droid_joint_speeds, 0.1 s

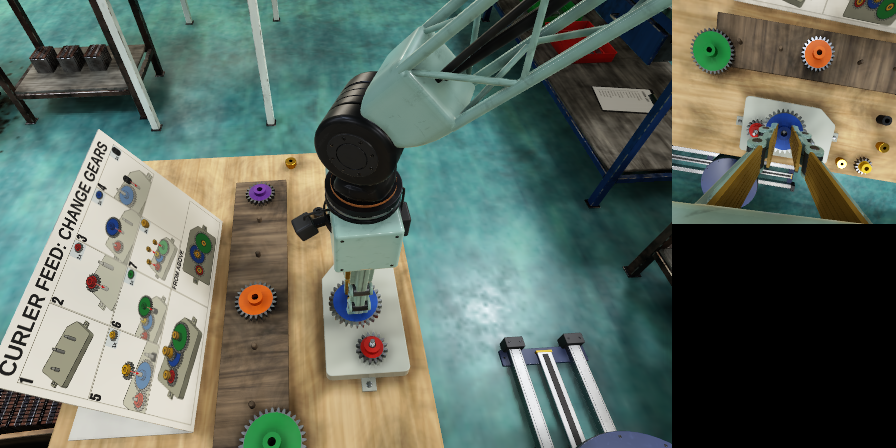R joints 25 43 98 0 39 -28, 758 -347 107, 0 0 -100, 4 -100 0, 24. Torso joints 155. Base. Camera 808 -12 719, -3 -62 -78, -100 6 -1

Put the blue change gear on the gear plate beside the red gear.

[0.00, 0.01, 0.00, 0.00, -0.01, 0.00, 0.91, 0.000, 0.000, 0.000, 0.00]
